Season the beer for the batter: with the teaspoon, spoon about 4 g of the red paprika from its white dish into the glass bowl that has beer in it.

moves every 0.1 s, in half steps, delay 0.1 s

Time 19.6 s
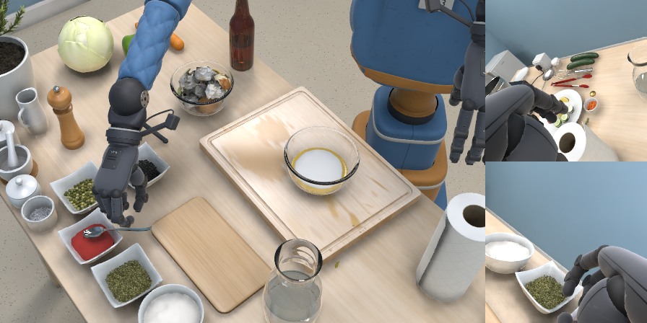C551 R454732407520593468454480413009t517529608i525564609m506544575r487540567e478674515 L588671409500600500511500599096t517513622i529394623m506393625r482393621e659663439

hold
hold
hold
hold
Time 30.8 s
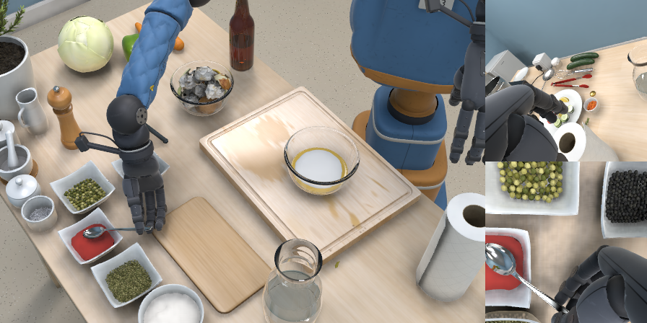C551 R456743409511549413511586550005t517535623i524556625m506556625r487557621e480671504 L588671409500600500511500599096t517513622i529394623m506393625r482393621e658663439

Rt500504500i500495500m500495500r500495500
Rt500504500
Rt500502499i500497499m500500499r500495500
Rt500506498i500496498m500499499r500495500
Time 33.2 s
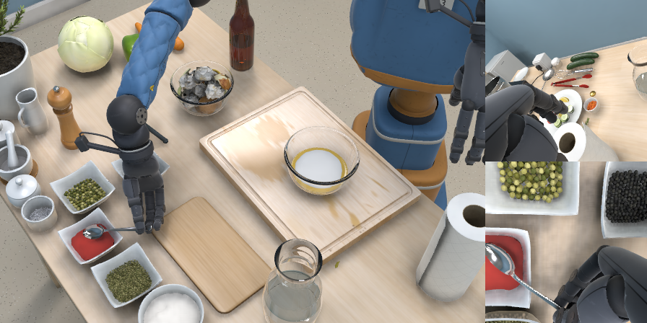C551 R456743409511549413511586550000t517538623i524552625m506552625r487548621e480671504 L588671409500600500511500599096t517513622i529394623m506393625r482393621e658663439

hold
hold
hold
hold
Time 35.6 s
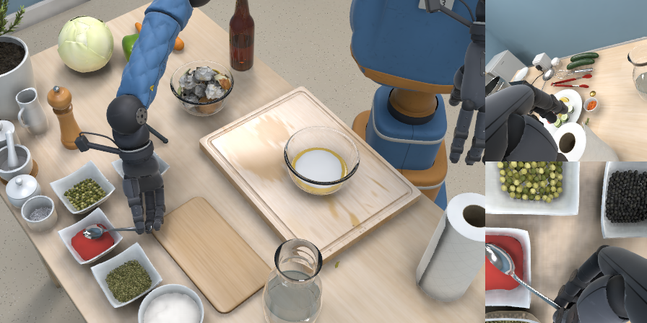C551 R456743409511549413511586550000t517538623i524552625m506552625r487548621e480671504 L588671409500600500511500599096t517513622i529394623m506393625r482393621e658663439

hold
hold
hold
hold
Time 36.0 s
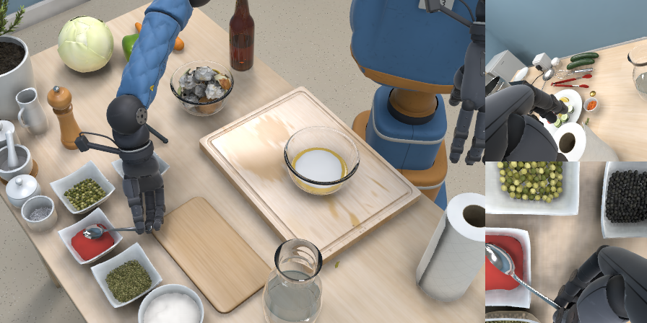C551 R456743409511549413511586550000t517538623i524552625m506552625r487548621e480671504 L588671409500600500511500599096t517513622i529394623m506393625r482393621e658663439

hold
hold
hold
hold
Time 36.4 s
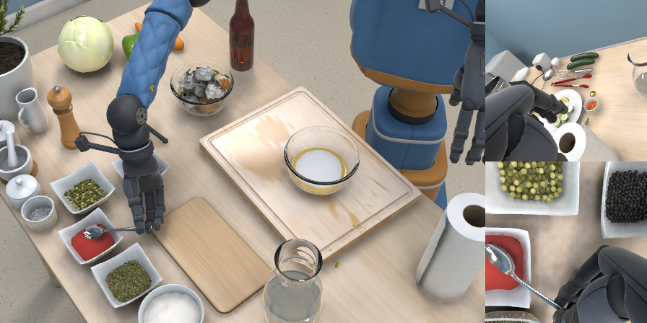C551 R456743409511549413511586550000t517538623i524552625m506552625r487548621e480671504 L588671409500600500511500599096t517513622i529394623m506393625r482393621e658663439

hold
hold
hold
hold
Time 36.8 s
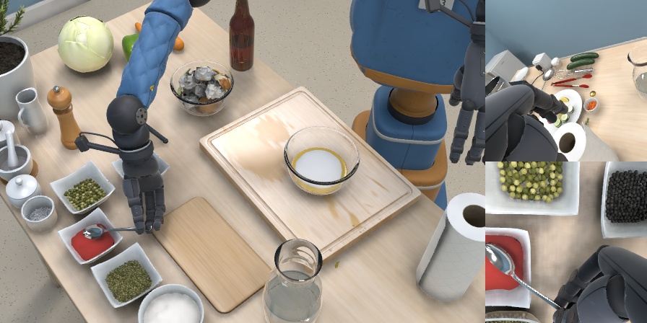C551 R456743409511549413511586550000t517538623i524552625m506552625r487548621e480671504 L588671409500600500511500599096t517513622i529394623m506393625r482393621e658663439

hold
hold
hold
hold
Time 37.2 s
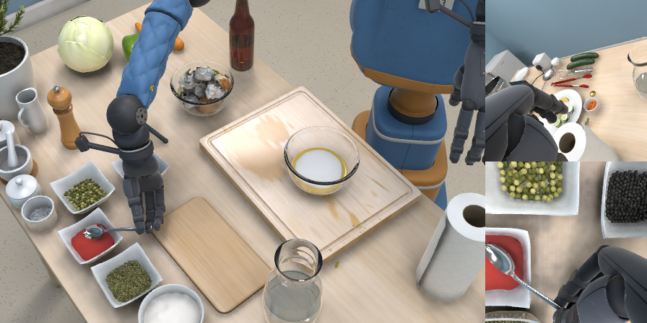C551 R456743409511549413511586550000t517538623i524552625m506552625r487548621e480671504 L588671409500600500511500599096t517513622i529394623m506393625r482393621e658663439

hold
hold
hold
hold
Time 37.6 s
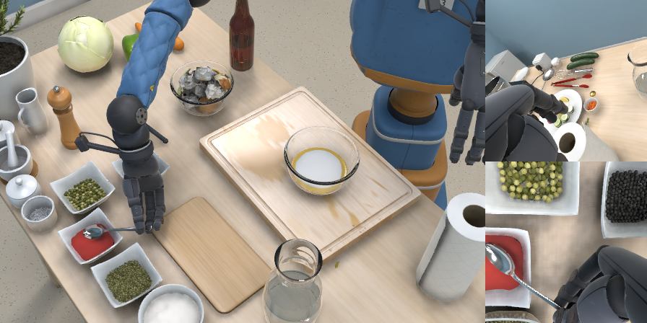C551 R456743409511549413511586550000t517538623i524552625m506552625r487548621e480671504 L588671409500600500511500599096t517513622i529394623m506393625r482393621e658663439

hold
hold
hold
hold
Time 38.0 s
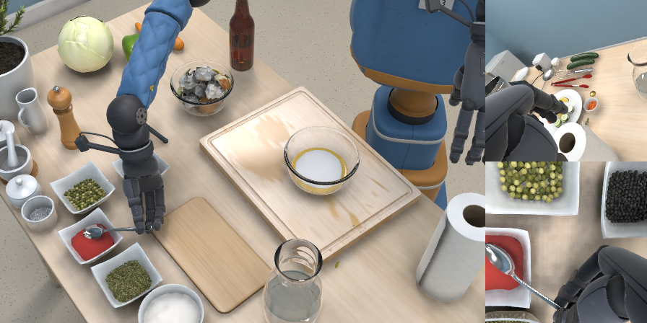C551 R456743409511549413511586550000t517538623i524552625m506552625r487548621e480671504 L588671409500600500511500599096t517513622i529394623m506393625r482393621e658663439

hold
hold
hold
hold
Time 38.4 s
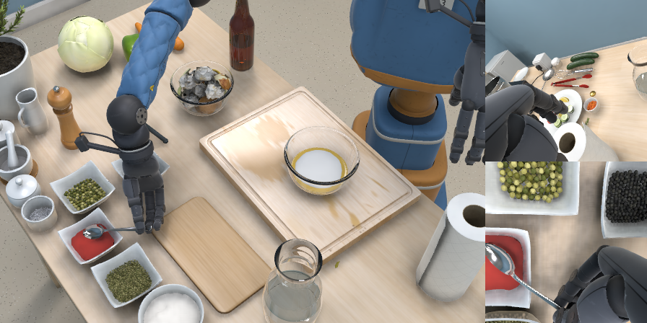C551 R456743409511549413511586550000t517538623i524552625m506552625r487548621e480671504 L588671409500600500511500599096t517513622i529394623m506393625r482393621e658663439

hold
hold
R503488499497502498500t502512496i499493498m500496498
R502478497495506494500t503518493i499490496m500494497
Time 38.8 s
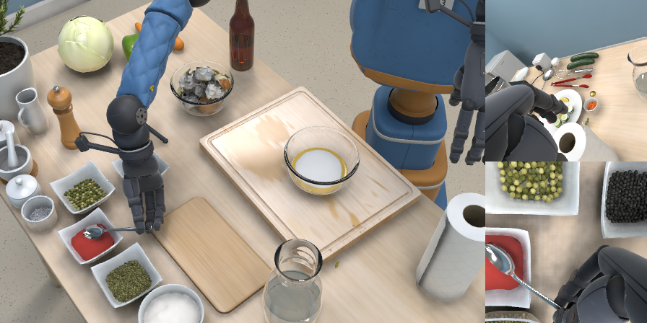C551 R456742408511548413512586549000t517538623i524552625m506552625r487548621e480671504 L588671409500600500511500599096t517513622i529394623m506393625r482393621e658663439

R500466493491512489500t503518493i499489496
R501456488489516485500t503518493i499488495
R502456487485520483500
R504462483482520480500
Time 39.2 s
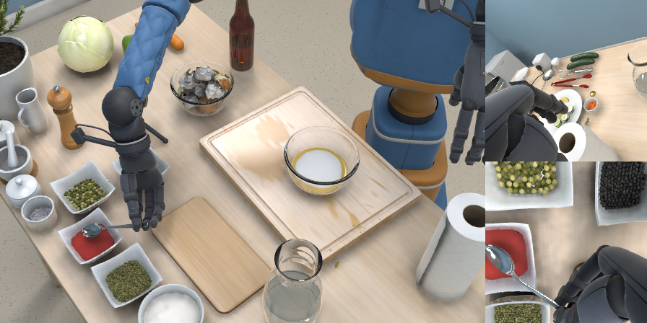C551 R456734405505540408527588539000t517539623i524552625m506552624r487547621e479669506 L588671409500600500511500599096t517513622i529394623m506393625r482393621e658663439

R505470482481522478500
R505472482481522478500
R504472483481522478500
R503472485481522478500
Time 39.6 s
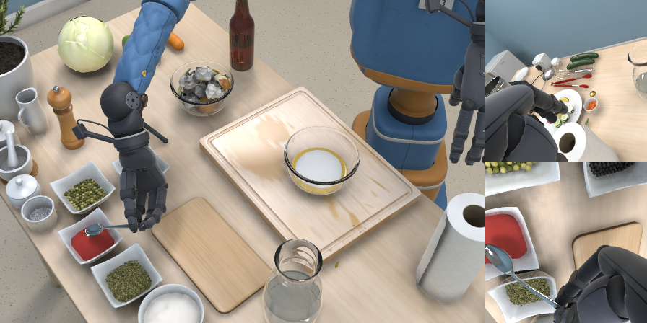C551 R456728401495527404547586521000t517539623i524552625m506552624r487547621e479670508 L588671409500600500511500599096t517513622i529394623m506393625r482393621e658663439

R502472487480522479500
R499474487480522479500
R498474489481522478500
R501474488481522478500
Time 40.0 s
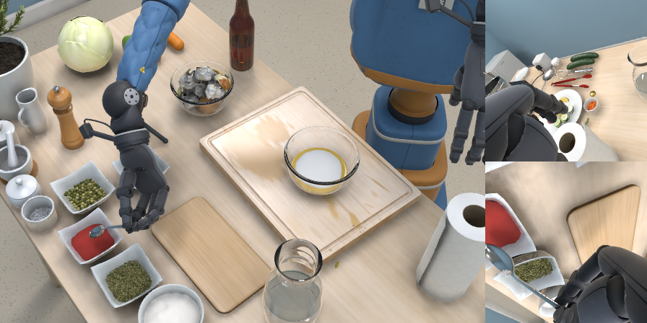C551 R455723397482515403562578500000t517539623i524552625m506552624r487547621e479671510 L588671409500600500511500599096t517513622i529394623m506393625r482393621e658663439

R500474490480522479500
R496476492480522479500
R495476494481522478500
R495478497481522478500
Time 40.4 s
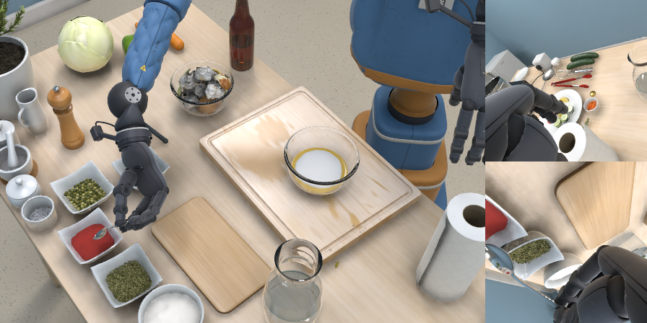C551 R453718395467506406573565478000t517539623i524552625m506552624r487547621e479673513 L588671409500600500511500599096t517513622i529394623m506393625r482393621e658663439

R494480498482522480500
R494480498484520482500
R496484499487516487500
R498490503491510492500
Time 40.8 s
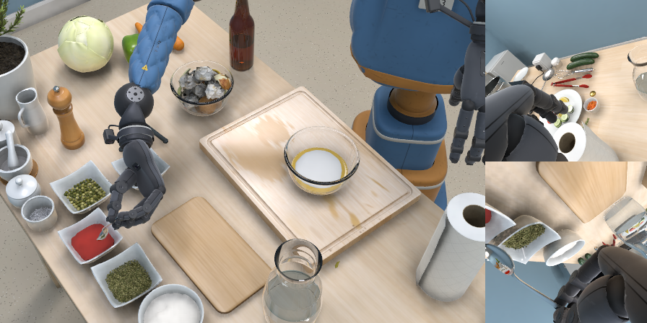C551 R450714394453501411576551460000t517539623i524552625m506552624r487547621e479677515 L588671409500600500511500599096t517513622i529394623m506393625r482393621e658663439

hold
hold
R503494502500500500500
hold
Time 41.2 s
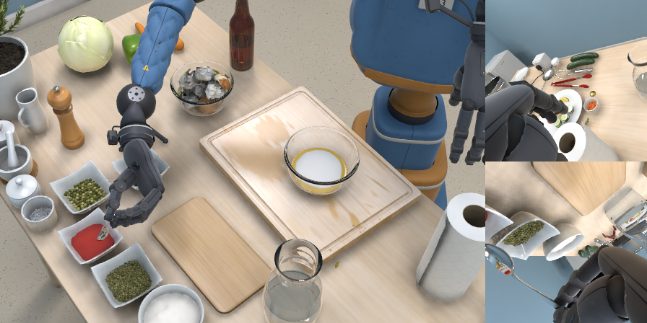C551 R450714395452500412576549458000t517539623i524552625m506552624r487547621e479677516 L588671409500600500511500599096t517513622i529394623m506393625r482393621e658663439

hold
R504504501
R503514499503502499500
R503526499504504501500
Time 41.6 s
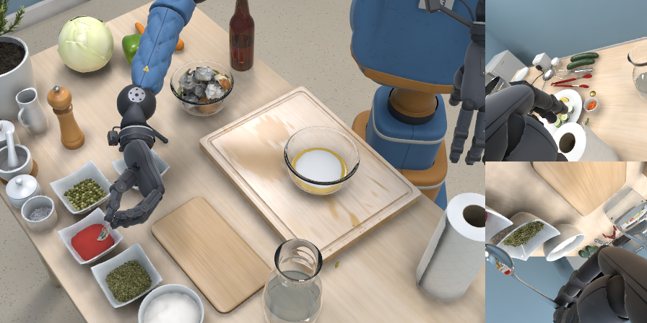C551 R450716394451501413576549458000t517539623i524552625m506552624r487547621e480678515 L588671409500600500511500599096t517513622i529394623m506393625r482393621e658663439

R502534501506504502500
R505536503510502507500
R506532502512500511500
R506528502514498515500
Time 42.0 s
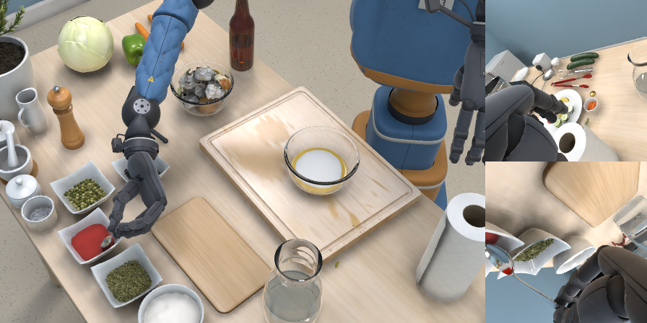C551 R450724394450505414573555460000t517539623i524552625m506552624r487547621e481679513 L588671409500600500511500599096t517513622i529394623m506393625r482393621e658663439

R505524503516496516500
R502518508519492515500
R500516510521490515500
R497510512519490511500
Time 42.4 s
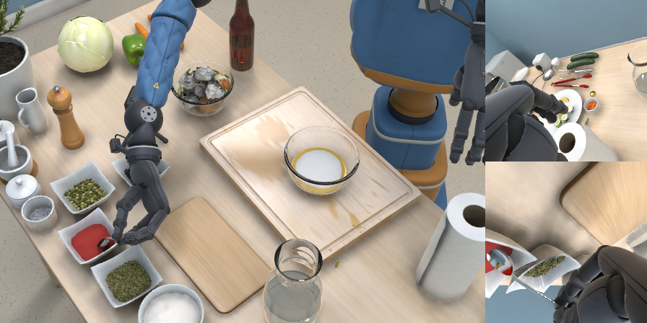C551 R451730395454511412568568473000t517539623i524552625m506552624r487547621e480675509 L588671409500600500511500599096t517513622i529394623m506393625r482393621e658663439

R493506514516492508500
R493504514514494507500
R495502514512496508500
R500498510510496510500
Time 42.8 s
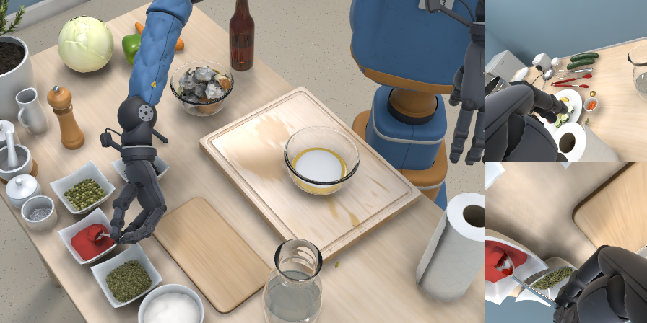C551 R449732397457518411565574483000t517539623i524552625m506552624r487547621e479671508 L588671409500600500511500599096t517513622i529394623m506393625r482393621e658663439

R504494508510494514500
R508492506513492516500
R514492505515490517500
R518492505517488521500
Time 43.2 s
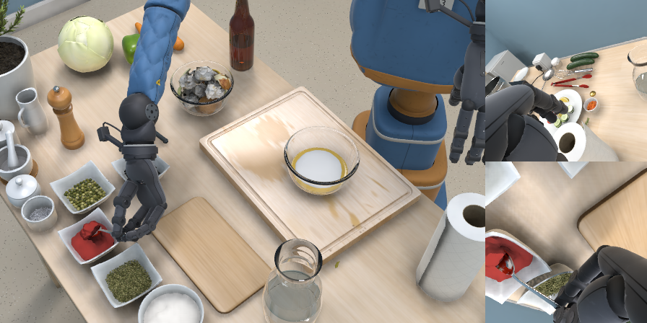C551 R450732398460521411556583495000t517539623i524552625m506552624r487547621e478667507 L588671409500600500511500599096t517513622i529394623m506393625r482393621e658663439

R523494506517486524500e499474484
R521492505518484527500
R520490506520482528500
R519490511520484528500
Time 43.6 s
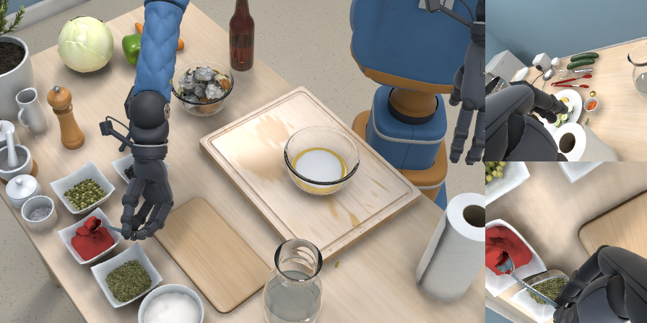C551 R454731399466527410539591513000t517539623i524552625m506552624r487547621e478662505 L588671409500600500511500599096t517513622i529394623m506393625r482393621e659663439

R515486513518484527500
R511482515516484526500t502517493m500493496
R510480514515486525500
R507478512513490521500
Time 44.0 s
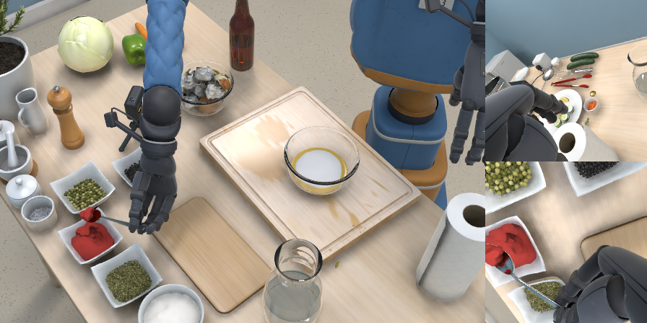C551 R457729402471532410518594528000t517539623i524552625m506552624r487547621e477659506 L588671409500600500511500599096t517513622i529394623m506393625r482393621e659663439

R505476511509494518500
R503480509507496515500
R503486507506496509500
R502492504502498504500
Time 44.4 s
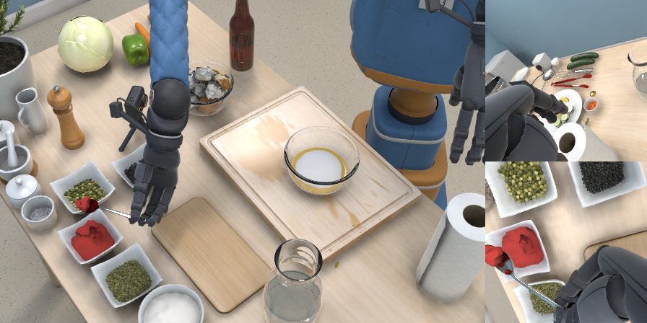C551 R457725403471534411506594534000t517539623i524552625m506552624r487547621e476657507 L588671409500600500511500599096t517513622i529394623m506393625r482393621e659663439

hold
hold
hold
hold
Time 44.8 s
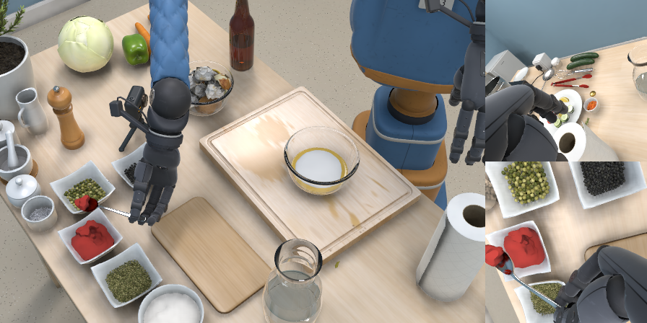C551 R457725403471534411506594534000t517539623i524552625m506552624r487547621e476657507 L588671409500600500511500599096t517513622i529394623m506393625r482393621e658663439

R509494504
R518492505
R528488509500502500500
R540486513
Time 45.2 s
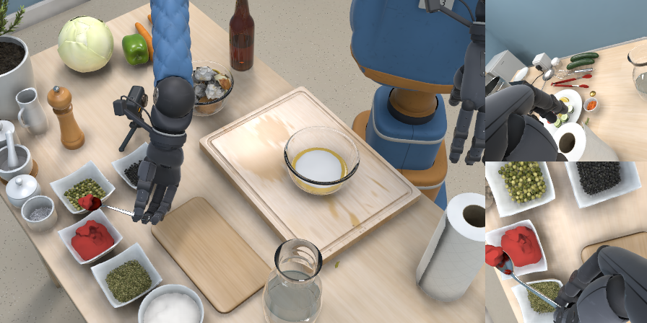C551 R460724404471534411506594534000t517539623i524552625m506552624r487547621e476657508 L588671409500600500511500599096t517513622i529394623m506393625r482393621e658663439

R553482514501504498500
R565480518501504498500
R576478520501504498500
R581476524501506498500i499488495m500494497
